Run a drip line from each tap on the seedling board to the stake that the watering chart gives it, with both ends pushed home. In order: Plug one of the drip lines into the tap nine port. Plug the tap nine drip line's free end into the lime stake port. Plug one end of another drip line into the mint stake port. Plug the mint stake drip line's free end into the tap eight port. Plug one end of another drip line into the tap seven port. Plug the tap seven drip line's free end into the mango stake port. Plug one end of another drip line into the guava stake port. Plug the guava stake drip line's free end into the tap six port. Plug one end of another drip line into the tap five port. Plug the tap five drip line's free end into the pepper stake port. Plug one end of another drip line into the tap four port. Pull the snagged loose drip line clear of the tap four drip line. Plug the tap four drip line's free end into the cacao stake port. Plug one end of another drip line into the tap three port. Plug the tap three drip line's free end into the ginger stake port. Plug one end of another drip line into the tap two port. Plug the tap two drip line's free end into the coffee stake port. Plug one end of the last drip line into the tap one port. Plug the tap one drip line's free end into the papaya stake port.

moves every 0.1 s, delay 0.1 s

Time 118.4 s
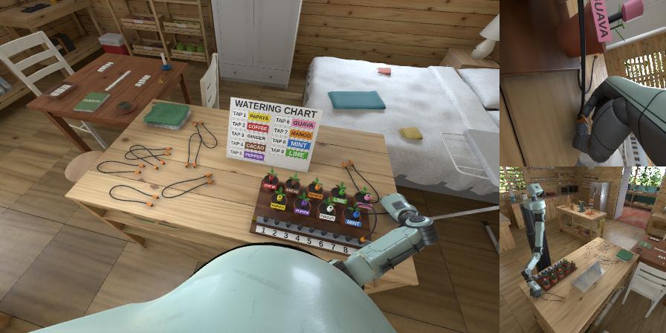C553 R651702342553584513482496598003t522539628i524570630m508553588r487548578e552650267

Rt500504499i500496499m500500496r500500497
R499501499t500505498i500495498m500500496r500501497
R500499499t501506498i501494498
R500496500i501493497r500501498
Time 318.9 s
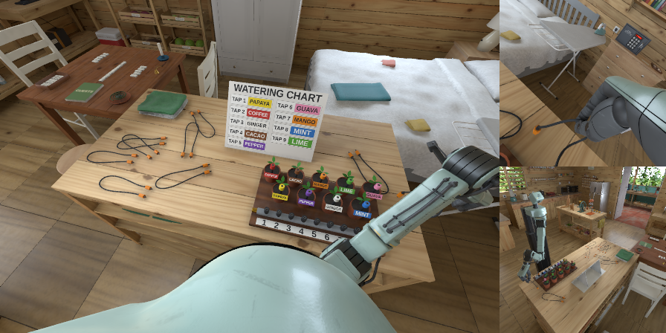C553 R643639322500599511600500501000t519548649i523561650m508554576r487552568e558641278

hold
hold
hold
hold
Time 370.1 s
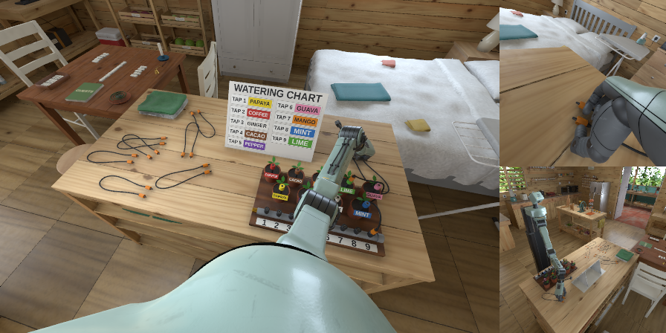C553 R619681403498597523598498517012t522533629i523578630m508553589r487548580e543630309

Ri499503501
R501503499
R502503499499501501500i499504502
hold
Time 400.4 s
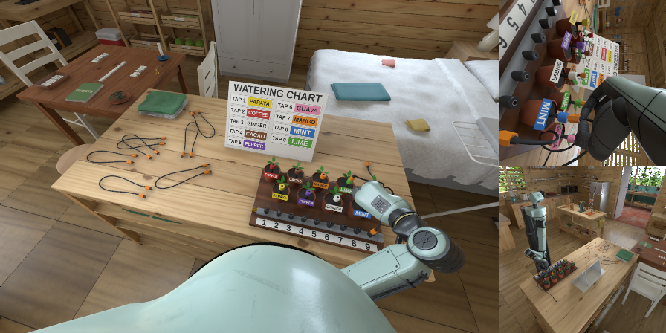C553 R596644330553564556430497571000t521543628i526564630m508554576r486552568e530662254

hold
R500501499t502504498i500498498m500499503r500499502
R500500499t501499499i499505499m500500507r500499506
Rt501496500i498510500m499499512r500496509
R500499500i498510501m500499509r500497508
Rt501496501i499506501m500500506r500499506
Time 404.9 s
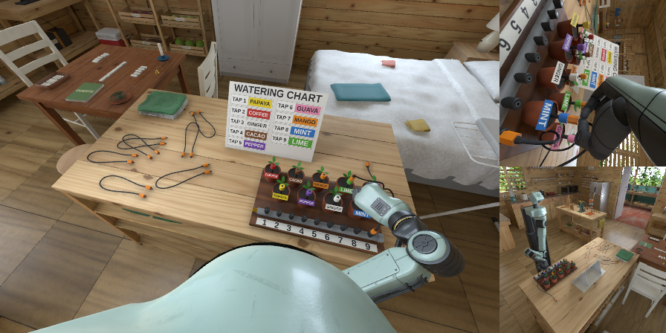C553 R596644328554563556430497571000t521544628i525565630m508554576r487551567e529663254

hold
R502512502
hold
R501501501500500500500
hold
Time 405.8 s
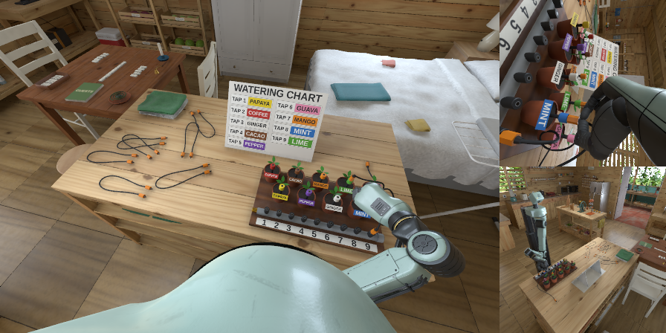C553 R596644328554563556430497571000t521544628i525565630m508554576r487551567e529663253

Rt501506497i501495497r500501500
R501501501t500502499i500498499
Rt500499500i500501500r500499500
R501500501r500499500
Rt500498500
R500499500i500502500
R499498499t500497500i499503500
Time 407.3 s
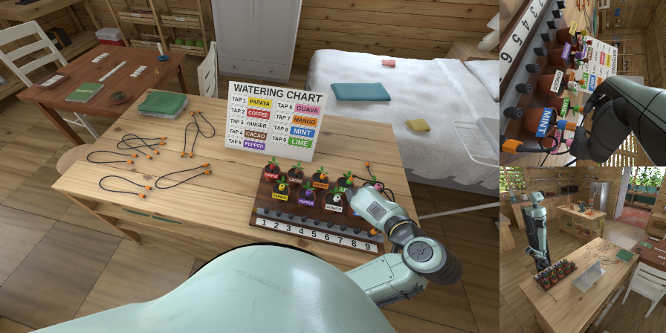C553 R590642324554563556430497571017t522530629i523581630m508552589r487548578e525664251

R490498495r500500501
R494499497
R496499497
hold
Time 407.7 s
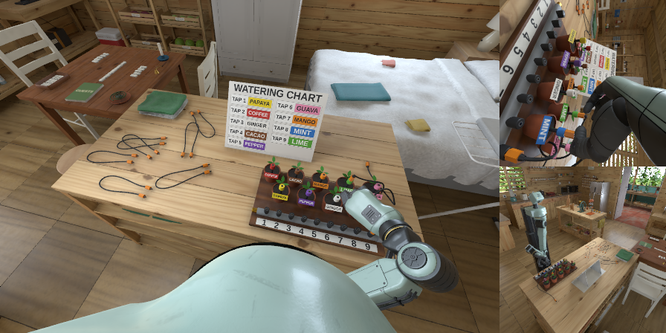C553 R586641321554563556430497571016t522531629i523581630m508553589r487548580e522665250

hold
hold
R499497501500502501500
R498492501501504501500t500504499i500496499m500500499r500500499
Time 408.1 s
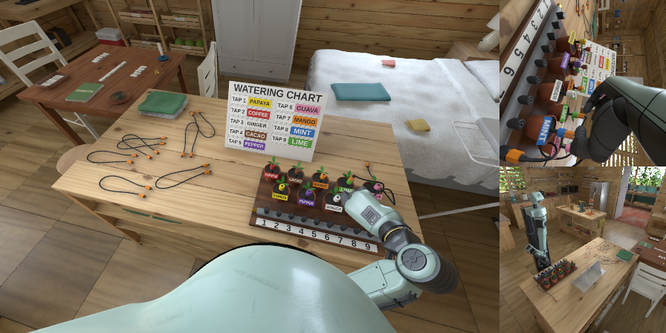C553 R585641321554563556430497571016t522531629i523581630m508553589r487548580e522665250

R496487501501506501500t500501500i500499500m500500501r500501500
R495484501502509501500t500503499i500497499m499500500
R494479503503511502500t501507498i501493498m500500497r500500497
R494476505504512504500t500499500i500500501m499500500r500499500
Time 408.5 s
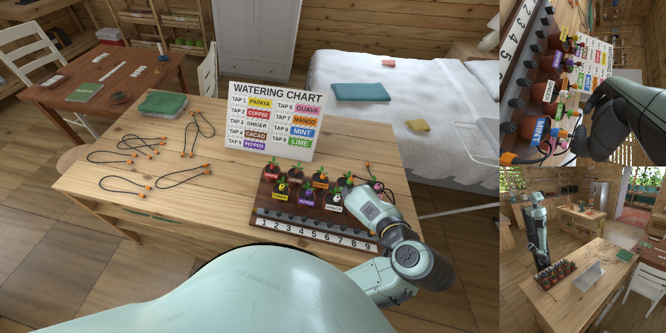C553 R584636321558563552437494578013t522533628i523579630m508553589r487549580e522665250

R497476510504512505500t500498501m500500501
R499478514505511507500r500500502
R500482518505510508500
R501484521505509509500
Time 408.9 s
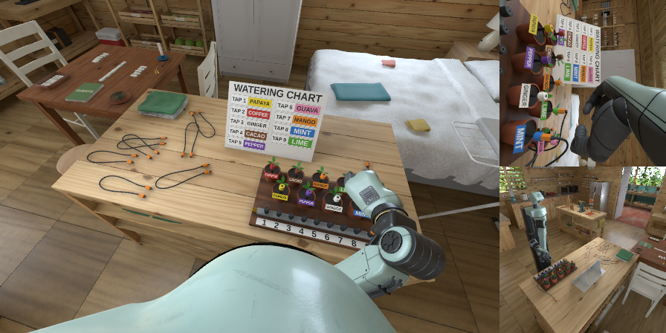C553 R583626325562565545453484587013t522534628i523579631m508552589r487548579e525664254

R502485523506508510500
R502487523506508510500
R504489522505508510500
R505491521505508510500
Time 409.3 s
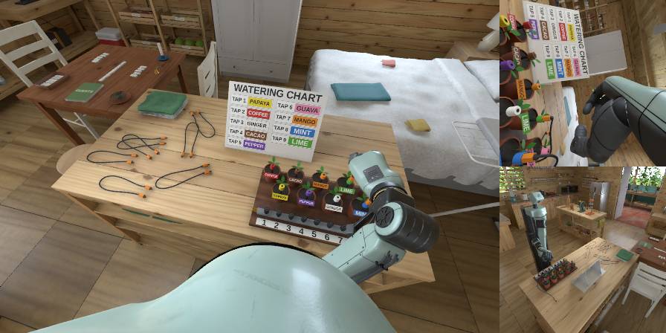C553 R584619335557571542469472591013t522534628i523579631m508553589r487548580e530661261

R507494520504508510500
R509496519504508510500
R510499518503508510500
R511501517503508511500
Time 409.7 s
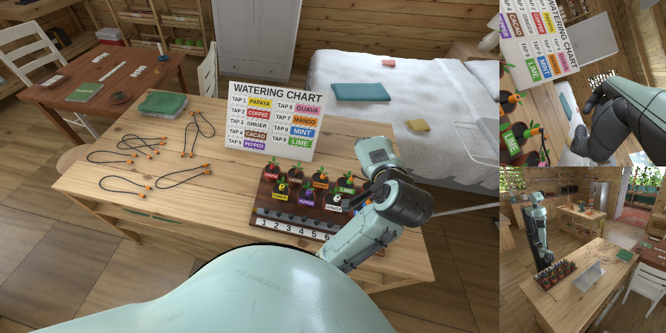C553 R587617344550577539486462592013t522534628i523579631m508553589r487548580e534658268

R511502516503508511500
R511502516503509510500
R511502517502509510500
R511501517502509510500
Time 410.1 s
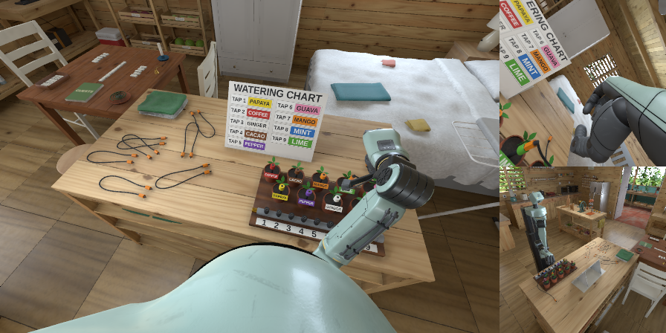C553 R592618351541584536505458591013t522534628i523579631m508553589r487548580e537656273

R512502517503509510500
R512503517503509510500
R512503517502510510500
R512503516502510509500
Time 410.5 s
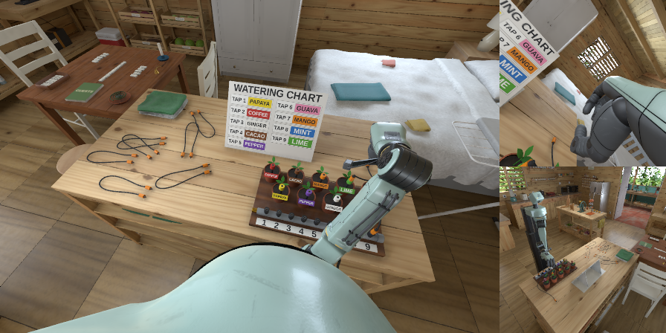C553 R597619358532588534525457587013t522533628i523579631m508553589r487548580e539653278

R512504516503510509500
R512505514503510509500
R511507512502510509500
R511510512502511509500
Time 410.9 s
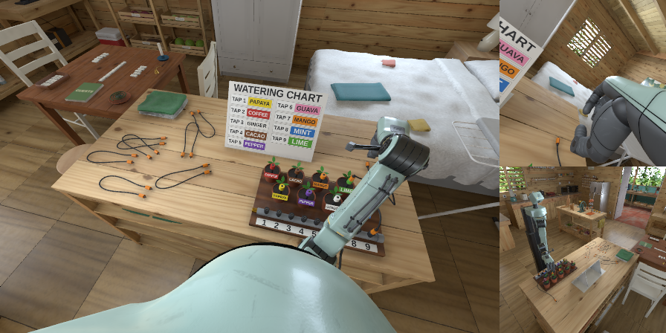C553 R602621365523592533544460580013t522533628i523579631m508553589r487548580e541650283

R511511511502511508500
R511513509501511508500
R512514508501511508500
R512514508501511508500
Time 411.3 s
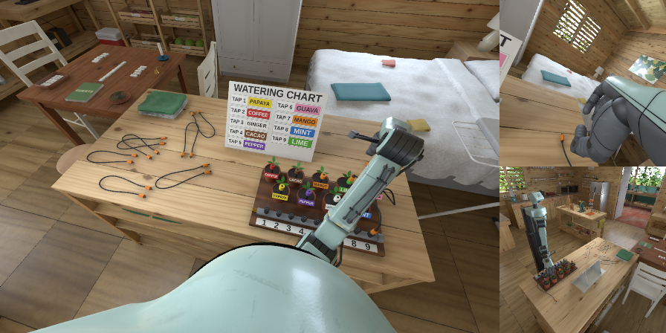C553 R607626370515594532562466571013t522533628i523579631m508553589r487548580e542648286

R511515508501512507500
R511515508502512507500
R511515508502512507500
R512515509501512507500
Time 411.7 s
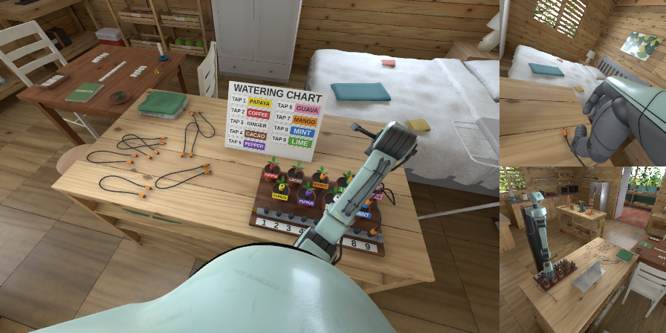C553 R612633373509594532577473558013t522533628i523579631m508553589r487548580e542647288

R512514509501512506500
R513514509501513506500
R513515509501513505500
R512515508501513505500
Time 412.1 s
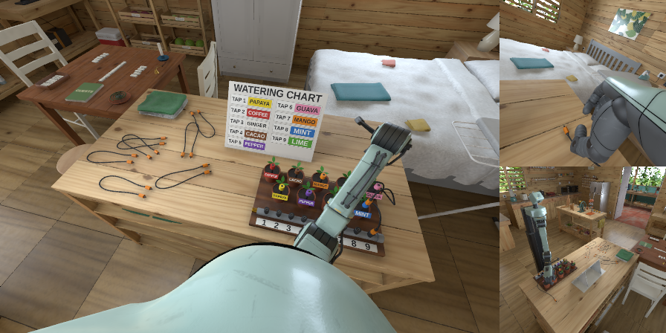C553 R618640377505595532589482541013t522533628i523579631m508553589r487548580e543644291

R512516509501513505500
R513517510500513504500
R511519509500513504500
R509519509500514504500
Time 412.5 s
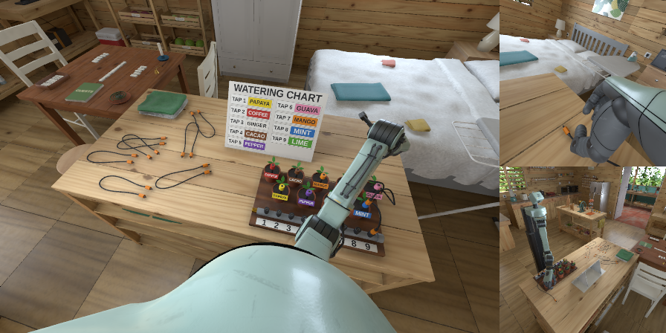C553 R623648381504595532597489522013t522533628i523579631m508553589r487548580e544641295

R509520509500514503500
R508522508500514502500
R507525507499514502500
R507527507499514502500
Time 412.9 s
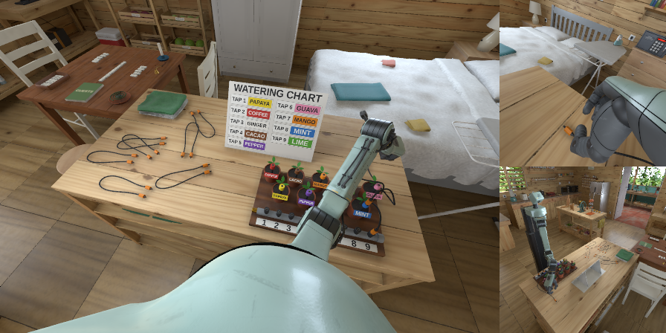C553 R628657385505595531600495501013t522533628i523579631m508553589r487548580e544637300

R508526507498514501500
R507525506497513501500
R506522505496511501500
R505518504496509501500
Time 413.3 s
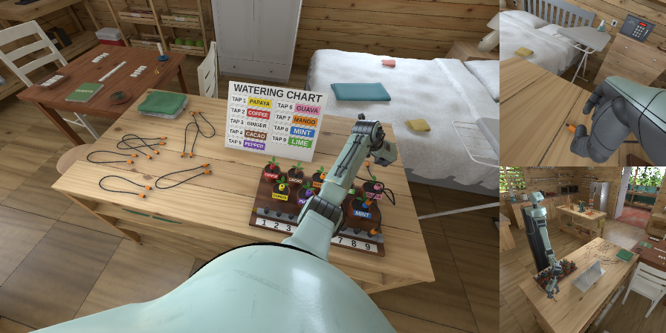C553 R631669387508596527598497480013t522533628i523579631m508553589r487548580e545631306

R504514503497507501500
R502510502498505501500
R501505501
hold
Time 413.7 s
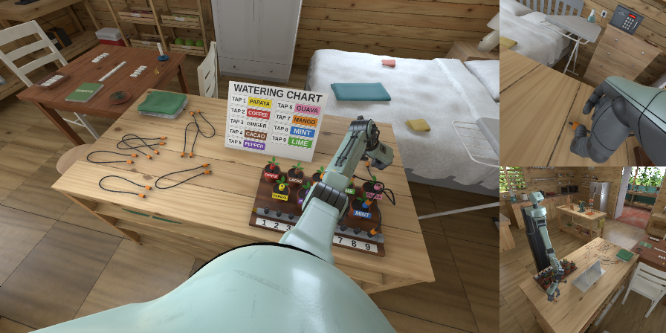C553 R633676388509597521595498469013t522533628i523579631m508553589r487548580e548623312

hold
R500502500
R500505500
R499507500499501500500
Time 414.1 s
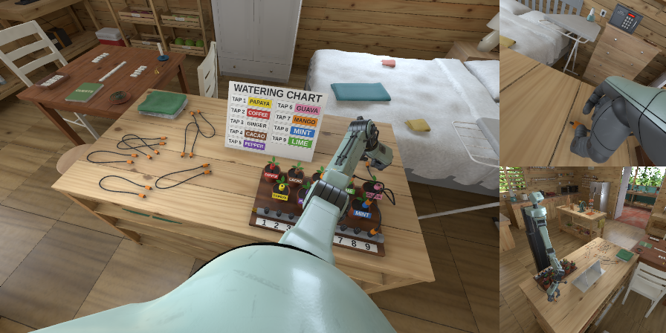C553 R633676389509597521595498469013t522533628i523579631m508553589r487548580e548623312

R499509500
R500509500500501500500
R500509499
R500506499500501500500
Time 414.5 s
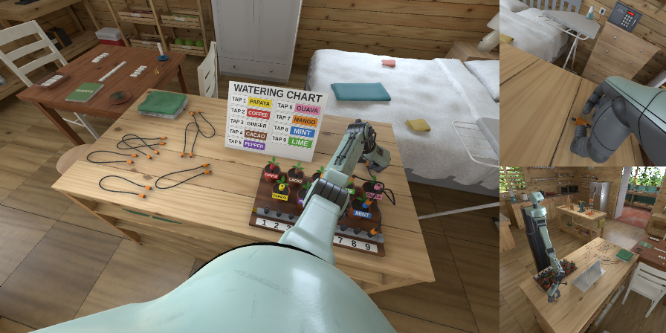C553 R633680388509597520595498468013t522533628i523579631m508553589r487548580e548622313

R500505499
hold
hold
R500500500
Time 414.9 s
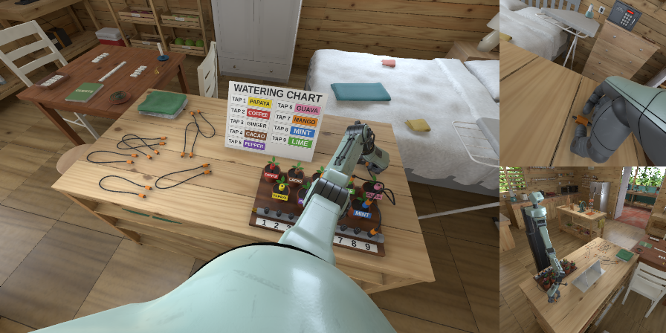C553 R633682388509598520594498467013t522533628i523579631m508553589r487548580e548621313

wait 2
R500500500
R500501500501501499500
hold
R500501500500500500500
R500501500
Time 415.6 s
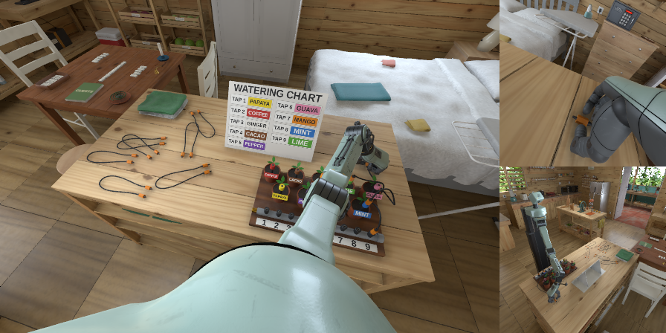C553 R633683388510597521594497466013t522533628i523579631m508553589r487548580e548622313

R500502500
hold
R500501500
R500501500
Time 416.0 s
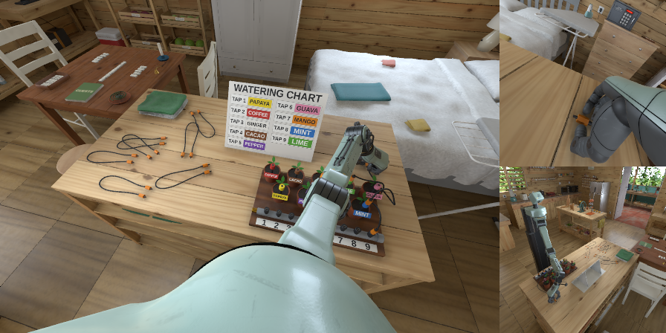C553 R633683388510597521594498467013t522534628i523579631m508553589r487548580e548621313

hold
R500501500
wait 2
Rt500503501i501496500
Rt500505501i501495500
Ri501494500
Ri500495500
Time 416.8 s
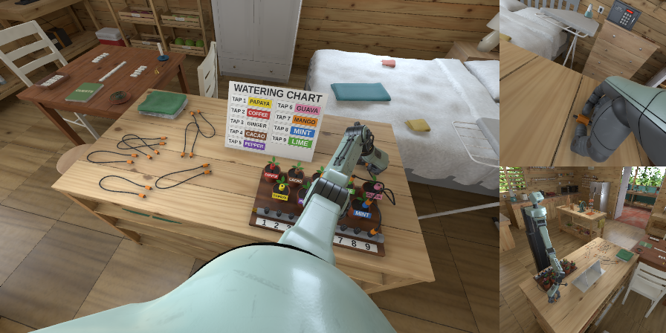C553 R633683388510597521594498467009t523536629i524576631m508553589r487548580e548621313

Ri500495500
Rt499501500i500494500
Rt500502500i501494500
Rt499499500i500499499
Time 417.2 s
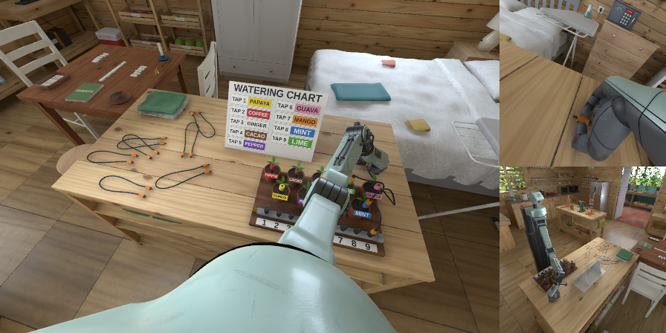C553 R633683388510597521594498467004t523538629i524570631m508553589r487548580e548621313

Rt500502498i500498497m500500499r500500498
Rt500504497i500496496m500500496r500500496
Rt500502499i500497499
R500501500t500503499i500497499m500500496r500500496
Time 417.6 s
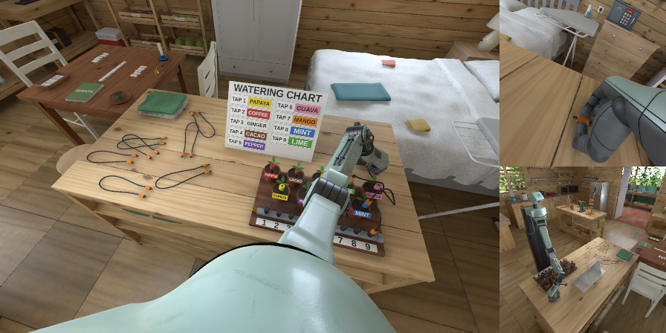C553 R633684388510597521594498466003t523539628i524569630m508553588r487548578e548621313

Rm500500496r500500497
Rr500501497
Rm500500497
hold
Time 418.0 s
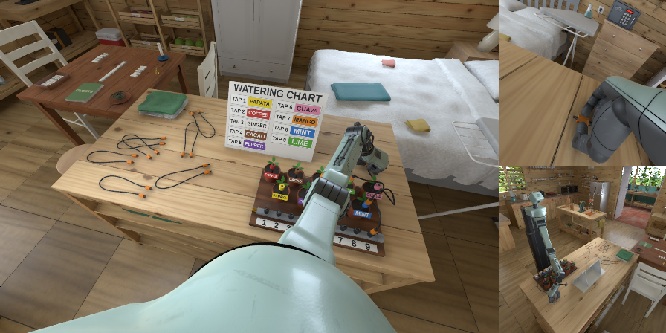C553 R633684388510597521594498466003t522539628i524569630m508553582r487549573e548621313

hold
hold
R500499500m500500501
R500497500m500500502r500500501
R499494500i501496499
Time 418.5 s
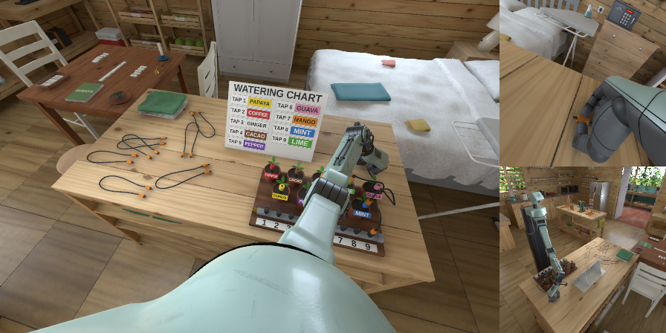C553 R633683388510597521594498466002t522539628i524569630m508553581r487549573e548621313

R499491500t501503500m500500502
R499490501t501504499m500500501
R500490501t501505499i501496498m500500499r500500499
R500494500i500495498m500500496r500501497
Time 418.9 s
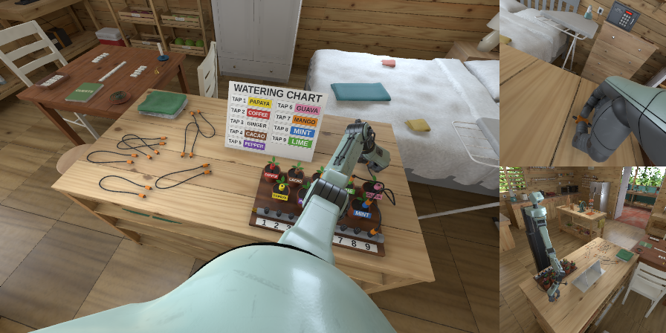C553 R633680388510597521594498467001t523540628i525567631m508553583r487549574e548622313

R500497500t500505499
Rt500505498m500500496r500501497
Ri501494497m500501497r500501497
Rm500501497
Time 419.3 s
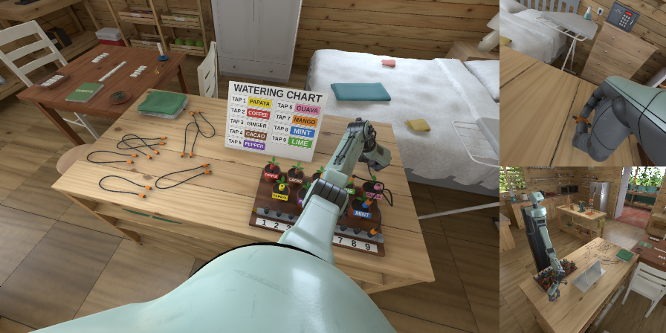C553 R633678388510597521594498467001t523540629i524567631m508553578r487551570e548622313

hold
hold
hold
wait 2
R503495497501497500500
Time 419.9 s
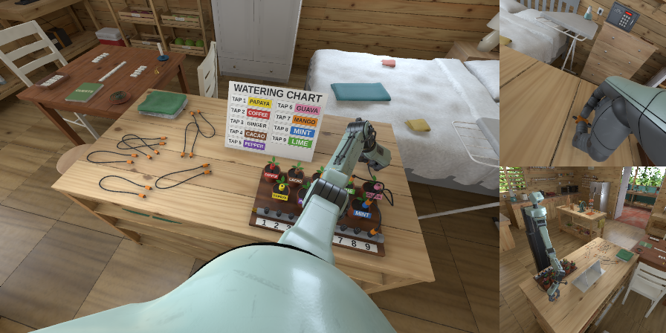C553 R633679388510597521594498467001t523540629i524567631m508554576r487551568e548622313

R506488495501494500500
R508481492502492500500t500506498r500501499
R510475490503489500500
R512470487503485499500
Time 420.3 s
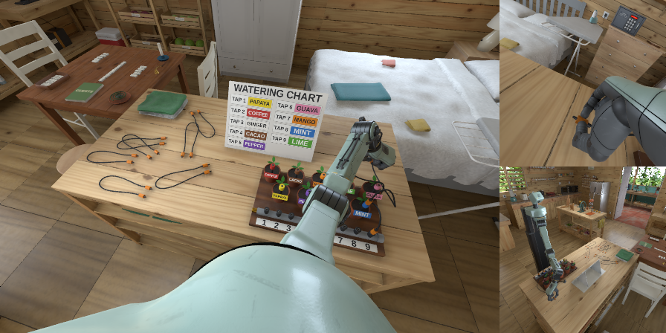C553 R635673387508597523597498474001t523540629i524567631m508554576r487551568e548626309

R513465485502483498500t501507497i502493496
R512464482501482497500t501508496i502491495
R510466481501482496500t501509496i502490495
R510468482500482495500t501510495i502489494
